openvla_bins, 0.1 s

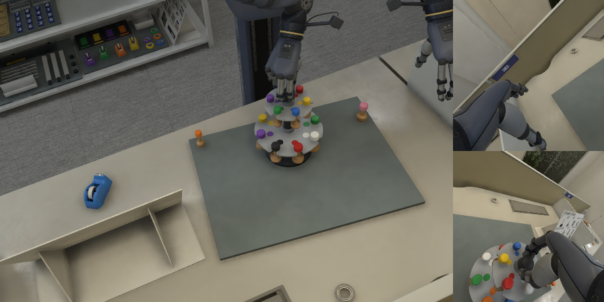R 162 -150 1143, 10 65 75, -40 72 -57, 23, tips 14 26 124, 23 63 125, 6 65 125, -10 43 56, -22 42 51. L 479 -168 1036, 10 63 77, -21 -74 63, 96, tips 15 12 123, 21 -106 124, 4 -106 125, -13 -107 122, -28 -104 102. Camera 1045, -10 -63 -77

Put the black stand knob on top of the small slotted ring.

128 128 128 128 128 128 26 127 120 130 129 132 130 128 131 129 128 128 128 128 128 128 128 128 128 128 128 128 255 128 128 128 128 128 128 128 128 128 128 128 128 128 128 128
